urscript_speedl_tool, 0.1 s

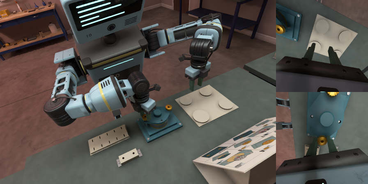R -58 569 452, 0 100 0, 72 0 -70, 31. L 205 524 572, 0 100 0, 85 0 52, 44. Base. Camera 676, -11 67 74, 99 16 0

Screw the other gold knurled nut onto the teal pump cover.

speedl(in_tool([0.001, 0.004, 0.001, 0.00, 0.00, 1.44]), a=5) # right
rq_move(255) # right
speedl(in_tool([0.000, 0.000, 0.000, 0.00, 0.00, 0.00]), a=5) # left
rq_move(153) # left
set_base([0.000, 0.000, 0.00])
